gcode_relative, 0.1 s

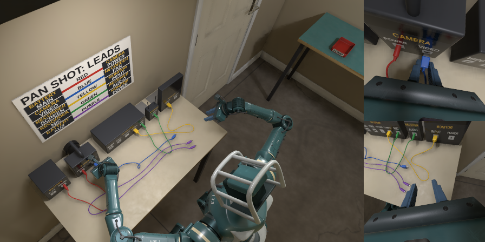R 435 -305 161, 55 27 -79, 44 -90 0, 38. L 669 278 45, 61 0 -79, 0 -100 0, 19. Base. Camera 89 465 1316, 30 -46 -83, -74 -67 10

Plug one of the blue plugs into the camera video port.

T2 G91 G1 X0.9 Y-0.1 Z-0.1 A0.0 B0.0 C0.0 S0.2
